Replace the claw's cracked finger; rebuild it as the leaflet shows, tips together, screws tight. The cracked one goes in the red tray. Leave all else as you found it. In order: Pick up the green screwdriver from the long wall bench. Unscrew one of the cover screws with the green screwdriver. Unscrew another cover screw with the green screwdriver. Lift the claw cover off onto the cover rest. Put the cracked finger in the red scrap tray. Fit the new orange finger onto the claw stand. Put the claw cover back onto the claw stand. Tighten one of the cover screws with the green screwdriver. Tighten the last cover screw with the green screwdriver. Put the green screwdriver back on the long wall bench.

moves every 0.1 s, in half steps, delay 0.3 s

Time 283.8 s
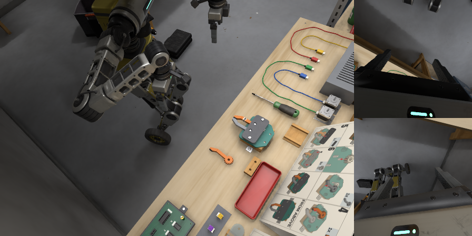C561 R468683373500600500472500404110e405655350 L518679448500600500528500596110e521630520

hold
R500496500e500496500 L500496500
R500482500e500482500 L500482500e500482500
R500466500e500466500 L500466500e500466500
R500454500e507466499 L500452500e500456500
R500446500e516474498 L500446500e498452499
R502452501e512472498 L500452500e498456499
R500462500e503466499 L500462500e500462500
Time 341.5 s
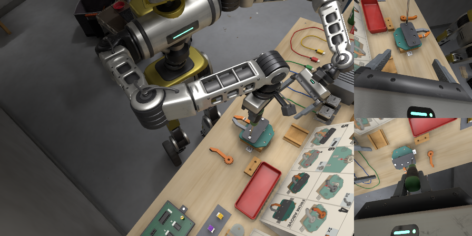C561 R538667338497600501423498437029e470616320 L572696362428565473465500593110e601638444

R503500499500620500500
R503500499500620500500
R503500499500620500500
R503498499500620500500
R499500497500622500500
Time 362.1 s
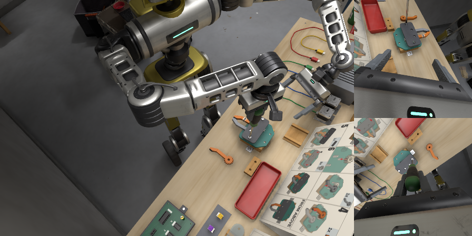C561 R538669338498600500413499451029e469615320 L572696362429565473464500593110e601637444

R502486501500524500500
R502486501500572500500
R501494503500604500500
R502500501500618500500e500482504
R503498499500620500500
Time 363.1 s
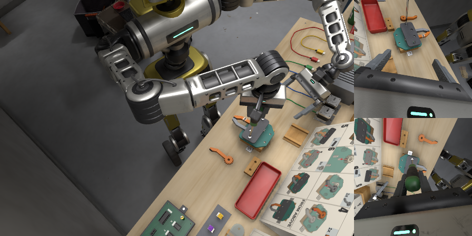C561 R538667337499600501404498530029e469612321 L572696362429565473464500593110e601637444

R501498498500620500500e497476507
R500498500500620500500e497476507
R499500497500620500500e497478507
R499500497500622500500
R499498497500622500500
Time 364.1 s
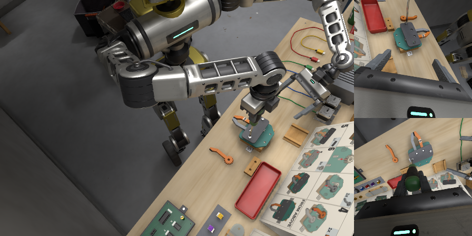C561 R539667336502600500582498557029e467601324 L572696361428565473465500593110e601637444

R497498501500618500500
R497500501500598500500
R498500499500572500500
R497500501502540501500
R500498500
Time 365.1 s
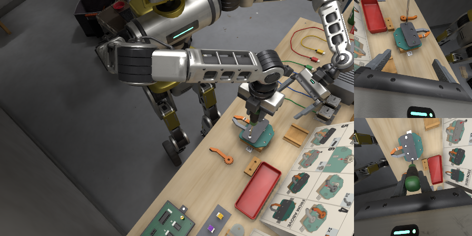C561 R538667337501600499574499432029e468592331 L572696361428565473465500593110e601637444

R503520499499466502500
R503514499499434502500
R503508499500406500500
R501508498500394500500
R501508498500390500500
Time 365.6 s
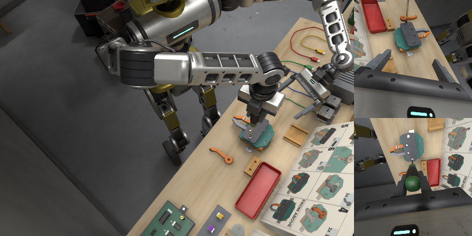C561 R538669336500600498585499447029e469593330 L572696361429565473465500593110e601637444

R500508500500390500500
R500508500500390500500
R500508500500390500500
R500508500500390500500e500522489
R502508501500390500500e502522490
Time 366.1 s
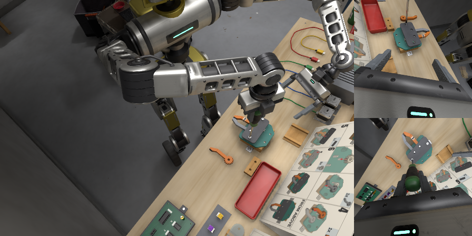C561 R539669336502600499591499540029e468600326 L572696362429565473464500593110e601637444

R502508501500390500500e504524491
R502508501500390500500e504524491
R500508500500390500500e503524493
R499508502500390500500e503522493
R499508502500390500500e502522494
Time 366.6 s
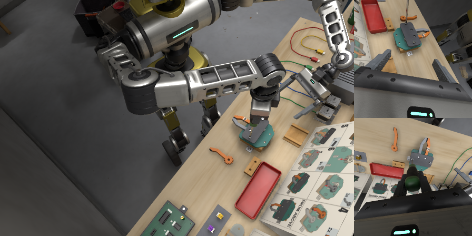C561 R539669337502600501514499599029e468605323 L572696362429565473464500593110e601637444

R499508502500390500500e504520495
R497508501500392500500e504520495
R497508501500402500500e502516494
R498508499500416500500e502514496
R500508500500436500500
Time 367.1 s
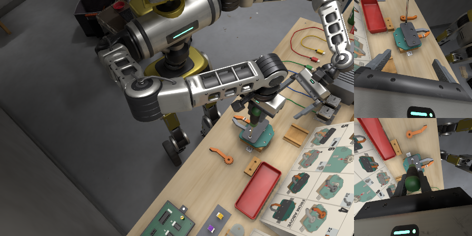C561 R539669337500600502424499565029e468610321 L572696362429565473465500593110e601637444

R500506500500454500500
R500494500500476500500
R500482500500492500500
R500482500
R499492502
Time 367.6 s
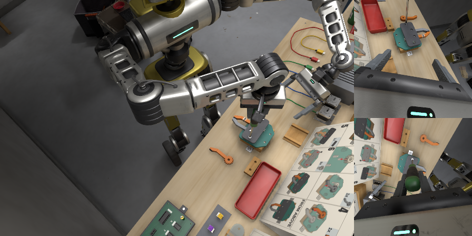C561 R539669337499600502400499509029e469613321 L572696362429565473465500593110e601637444

hold
hold
R499490497
R496478494
R484464476 L496500498501498498500
R468458457500502500500 L491500494504496495470
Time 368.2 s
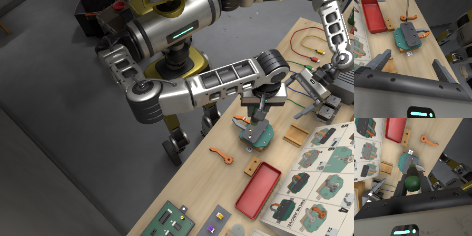C561 R539666338499600502400499508029e469612321 L572696361429565473465500593110e601637444

R449464430500506500500 L478500485511490489500
R435476409500510500500 L462500476516482483500
R429490398500512500500 L447498470518474477500
R431498399498512499500 L440498467519470473500
R432502397497510501500e436504483 L439500464519468473500e499462444
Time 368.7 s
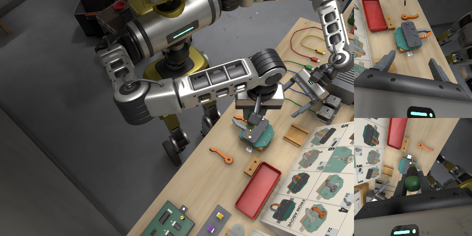C561 R532658328499600501400499510029e461609318 L570696360432568473461498592080e601636443

R433504395497510501500e442504487 L442504463519466473500
R431504399498512499500e446508489 L445510465515466474500
R434504406498510499500e454510492 L450520469512466477500
R449502428500508500500 L461534478507474483500
R469502453500506500500 L474546485505484489500
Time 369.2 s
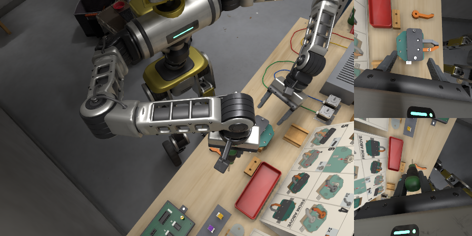C561 R513657301499600501402499520029e443610312 L554696351458586472437495577080e601628431

R487500480 L486548492
R496500494 L493540497500496500500
R500498500 L497528501500498500500
L500518500
L501508498
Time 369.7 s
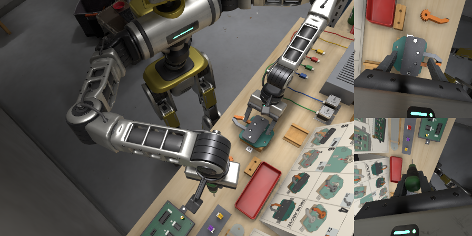C561 R502658284500600501404500526029e435612311 L545705345476593471423500564080e597626415

hold
hold
hold
hold
L501502498
L501502498500500500460
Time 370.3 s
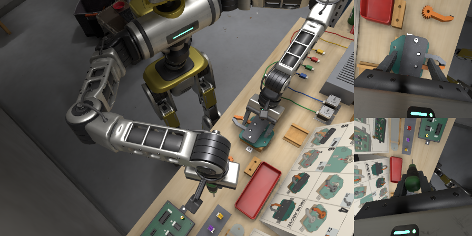C561 R502657284500600500404500526029e435612311 L545710345477593471423500563080e597628413

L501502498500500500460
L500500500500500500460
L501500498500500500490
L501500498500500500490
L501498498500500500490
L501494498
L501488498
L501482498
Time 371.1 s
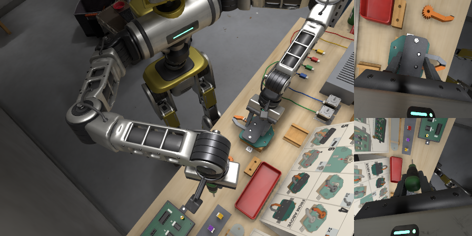C561 R502657284500600500404500526029e436612311 L545710345476593471423500563055e597628413

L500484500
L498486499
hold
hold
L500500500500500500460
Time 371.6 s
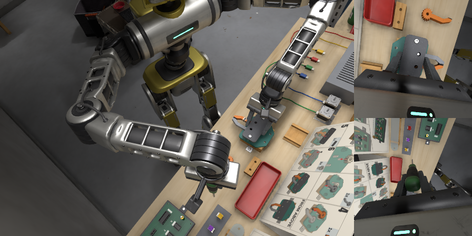C561 R502657284500600500404500526029e436612311 L545707345477593471423500563056e597627414

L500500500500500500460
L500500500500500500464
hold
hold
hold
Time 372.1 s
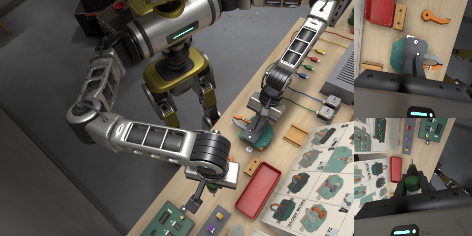C561 R502657284500600500404500526029e436612311 L545706345477593471423500563000e597627414

L500500500500500500540
L500500500500500500540
L500500500500500500540
L500500500500500500539
hold
hold
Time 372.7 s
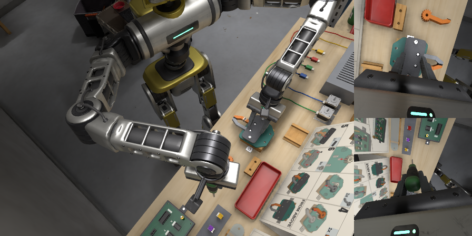C561 R502657284500600500404500526029e435612311 L545706345477593471423500563054e597627414

L499502502
L501508503
L501514503e499502497
L502518501e500500496
L502514501
L499508502
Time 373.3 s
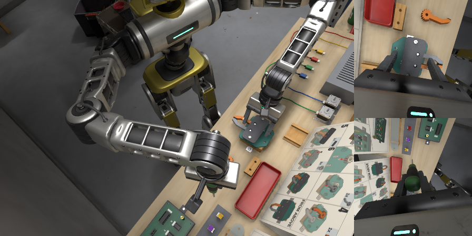C561 R502657284500600500404500526029e435612311 L544707345477593471423500563079e597627414

L499504502
hold
L500500500500500500460
L500500500500500500460
L500500500500500500460
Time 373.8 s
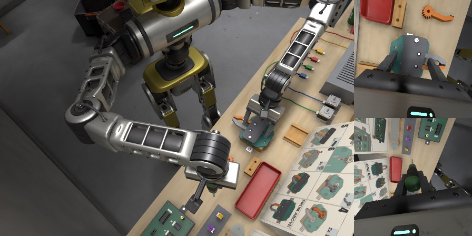C561 R502658284500600500404500526029e435611311 L545710345477593471423500563079e597627413

L500500500500500500490
L500500500500500500490
L500496500500500500490
L500492500
L500488500
L500488500
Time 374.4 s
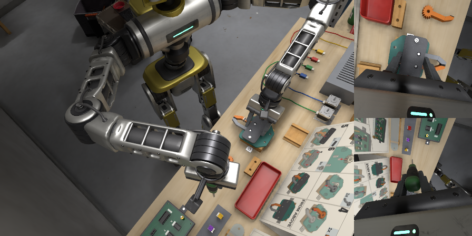C561 R502657284500600500404500526029e435611311 L545710345477593471423500563055e597627413

L500484500
L500478500
hold
L500484500
hold
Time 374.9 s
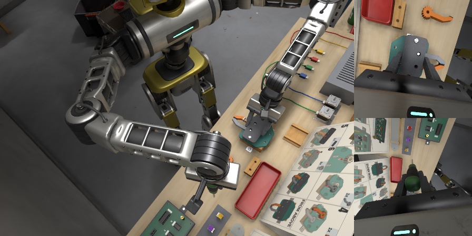C561 R502658284500600500404500526029e435611311 L545708345477593472423499563055e597627413

hold
hold
hold
L506492500
L518482499497500501500
L540474497
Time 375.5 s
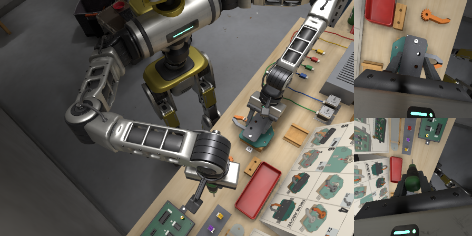C561 R502657284500600500404500526029e435611311 L545706345476593471423500563055e597626414

L564476498497498501500
L581482498497498503500
L591492500
L593504499497500501500
L590514497497500501500
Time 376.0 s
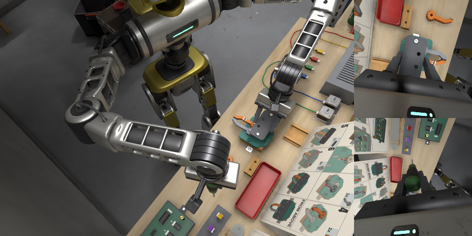C561 R502657284500600500404500526029e435611311 L553701345476592470422500563055e599625420

L579530497497500501500
L565544498497500501500
L543560500497500501500
L523566501497500501500
L509558499497500501500
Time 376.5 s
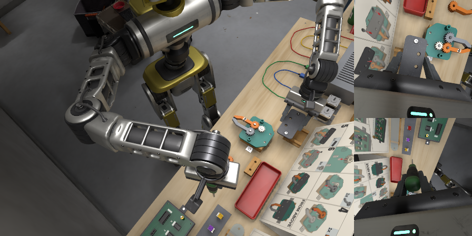C561 R502657284500600500404500526029e435611311 L576703344474591467422500563055e601629429

L503540499e498514488
L501522498
L501508498
hold
L499502502
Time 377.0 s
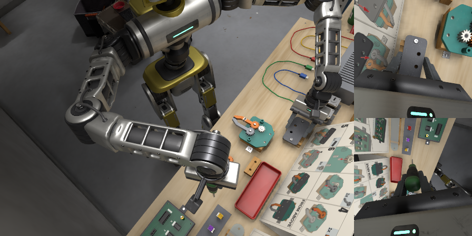C561 R502657284500600500404500526029e435612311 L583718344473590466422500563055e601636427

hold
hold
L499504502
L499506502500500500515
L499506502500500500513
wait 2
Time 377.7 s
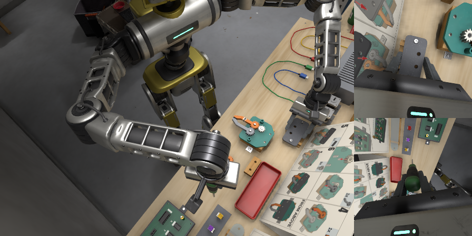C561 R502657284500600500404500526029e436612311 L583719344473590465422500563055e601636427

hold
L501490498
L501478498500498500500
L499458497504492500500
L496440500507482499500
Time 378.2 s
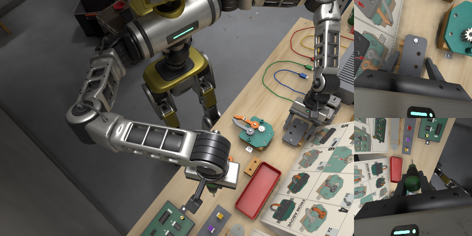C561 R502657284500600500404500526029e436612311 L583720344473590465422500563068e601637427

L485428505513462501500
L474430511517444500460
L455448514518436499460
L439468516515434500463e493456480
L431482522513434499500e492476471
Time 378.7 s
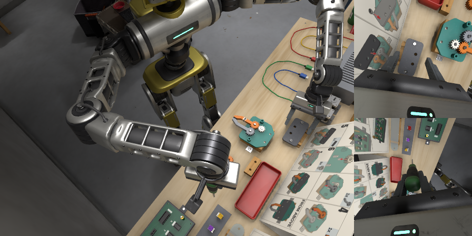C561 R502657284500600500404500526029e436612311 L581708344478592466413497550068e601630429

L428490523512432498500e496506468
L424496523510430497500e494526457
L421498520506426496500e488526439
L416502520502424494500
L416510522498426495500
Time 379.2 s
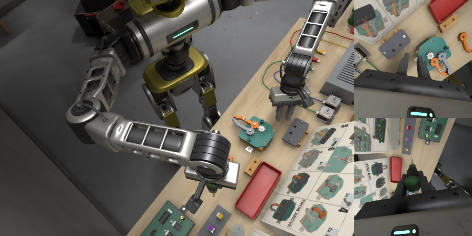C561 R502657284500600500404500526029e435612311 L566699350498596472400496492022e600622424

L422520522496432494500
L436536519495448496500
L455546514497468497500
L477546508498486499500
L493536501500496500500
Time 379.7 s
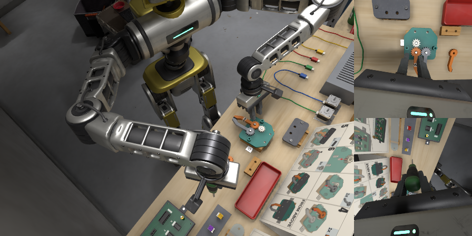C561 R502657284500600500404500526029e436612311 L544701355520596479426500433022e592628403

L499526502
L500518500
L500512500
hold
hold
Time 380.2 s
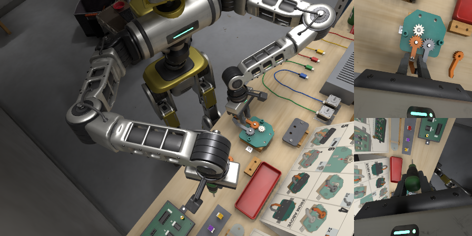C561 R502657284500600500404500526029e436612311 L538711357525595480437500422022e587636395

L502500501
L502500501500500500478
hold
hold
hold
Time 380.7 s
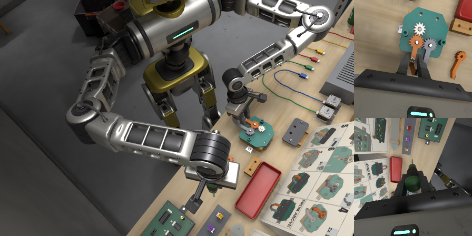C561 R502657284500600500404500526029e435612311 L538712357524595481437500422022e587637395

hold
L500494500
L500488500
L501484503
L501480503e500482500
L499480502
L499482502
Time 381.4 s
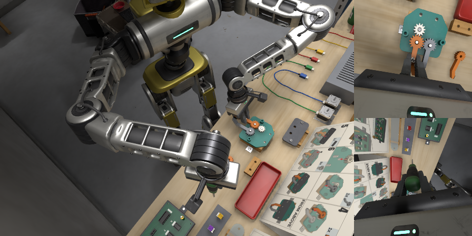C561 R502657284500600500404500526029e435612311 L538711357524595481437500423011e587636396

L500488500
L501494498
hold
L500498500
hold
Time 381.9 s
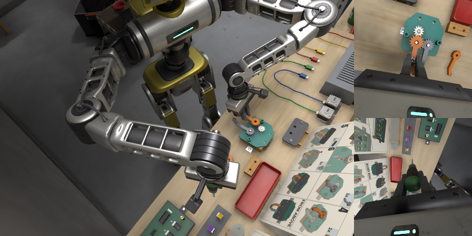C561 R502657284500600500404500526029e435612311 L538707358524595481437500422011e588633396

hold
L502492490500502500500
L503486476502510501500
L508480449506528502500
L511480425507548503500
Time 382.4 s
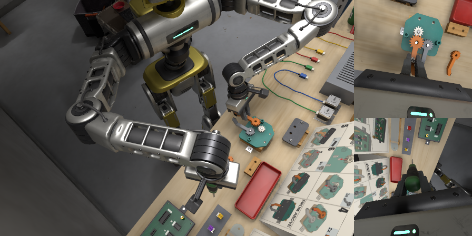C561 R502657284500600500404500526029e435612311 L538706357524595481437500422011e588633396

L512488408509568506500
L511496399508580507500
L510498396504586506500e486498481
L511500399500588504500
L512504401497584503500
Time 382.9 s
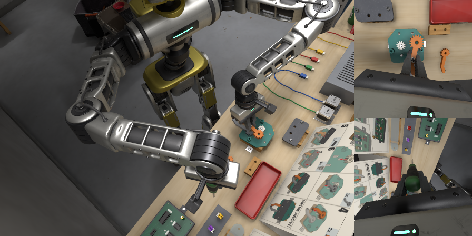C561 R502657284500600500404500526029e435612311 L540702342515597479415502448011e587629395

L510508405494580504500
L510514405490578504500
L509526409488574504500
L510548428490556503500
L508564454494536500500
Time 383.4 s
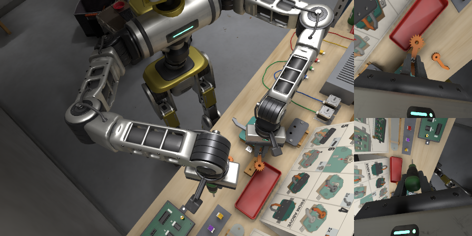C561 R502657284500600500404500526029e435611311 L543703315493597477402499522011e582632388

L505568478496518498500
L500560494
L500544500
L499530502
L501518503
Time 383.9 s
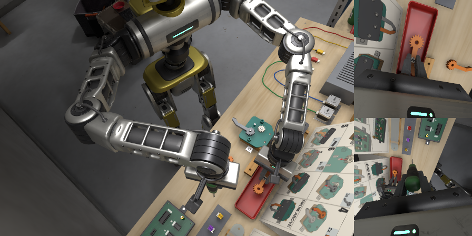C561 R502657284500600500404500526029e435611311 L545715299481595476421500562011e571645380

L502510501
L502512501
hold
hold
L502516501
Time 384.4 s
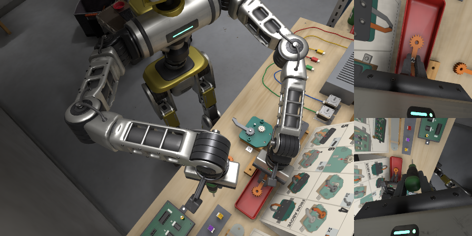C561 R502657284500600500404500526029e435611311 L545721299481595476422500562011e568648380

L502520501
hold
L501522503500500500514
hold
L498520504
hold
L498518504
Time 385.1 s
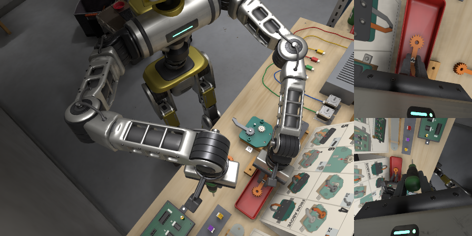C561 R502657285500600500404500526029e435611311 L546722298481595475422501562025e568649380

L498510504
L498500504
L498476504503498499500
L496450505504492502500
L487432512507476503500
L471434525516456504512
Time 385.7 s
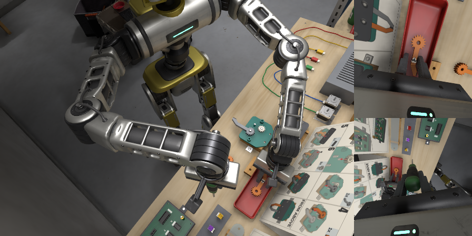C561 R502658284500600500404500526029e435611311 L546722298481595476422500562025e569649380

L450448542522436505500
L435466558524424503500
L425484569525418502500
L417498572523416501500e483470484
L413510571522414498500
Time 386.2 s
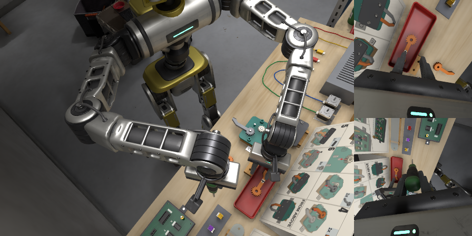C561 R502657284500600500404500526029e435611311 L539707304485597480407493535037e573638381

L414516569521412496500
L427528559517420494500
L450542544513436494500
L472540527510458497500
L488524513504480500500
